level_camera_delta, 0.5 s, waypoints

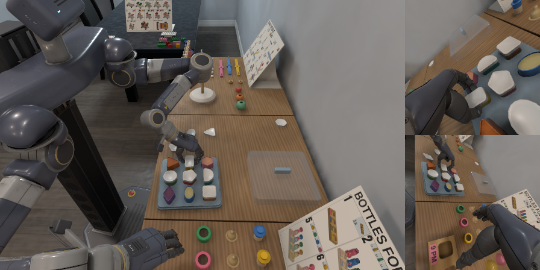R -125 546 186, 0 100 0, 68 0 73, 96, tips 15 -12 123, 21 106 124, 4 106 125, -13 107 122, -28 104 102. L -63 711 611, 2 100 1, -100 2 0, 35, tips 15 -21 124, 23 -71 125, 6 -71 125, -10 -43 56, -22 -42 51. Camera 759, -1 68 73, 100 2 0

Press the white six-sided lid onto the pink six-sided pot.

R500500500500500500500 L499491500500500500503t500500500i500498500m500497500r500501504l501502506
